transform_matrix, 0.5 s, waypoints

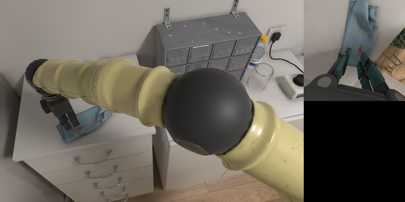R 953 -117 205, 0 1 -100, -88 47 0, 29. Camera 478 69 892, 33 -48 -81, -84 -54 -1
matrix: -0.468 -0.884 0.000 0.953 -0.884 0.468 0.008 -0.117 -0.007 0.003 -1.000 0.205; gripper: 0.029

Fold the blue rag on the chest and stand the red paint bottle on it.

matrix: -0.469 -0.883 -0.001 0.960 -0.883 0.469 0.009 -0.218 -0.007 0.005 -1.000 0.255; gripper: 0.096
